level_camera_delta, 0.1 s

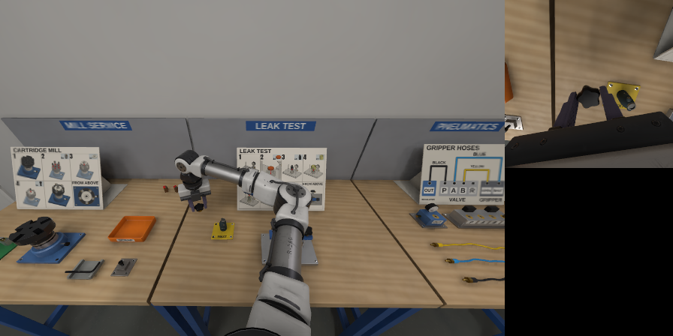R -221 528 484, -1 100 2, 94 1 35, 38. Base. Head 0 34. Camera 623, 0 57 82, 100 0 0

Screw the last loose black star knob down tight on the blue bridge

R534484463499500500462
